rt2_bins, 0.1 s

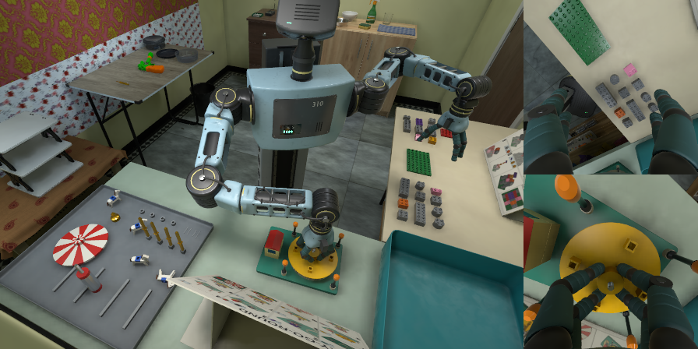R 432 -24 837, -1 1 -100, -2 100 1, 15, tips 20 -15 130, 19 16 131, -19 13 130, -19 -13 130. L 169 506 977, 0 -1 -100, 92 39 0, 112, tips 19 66 131, 19 -66 131, -19 -66 131, -19 66 131. Base. Camera 838 -254 1575, -72 12 -69, 16 99 1

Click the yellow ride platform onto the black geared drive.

0 128 128 128 128 128 128 198 127 125 128 128 130 128 128 131 128 128 123 128 128 128 128 128 128 128 0 128 128 128 128 128 128 128 128 128 128 128 128 128 128 128
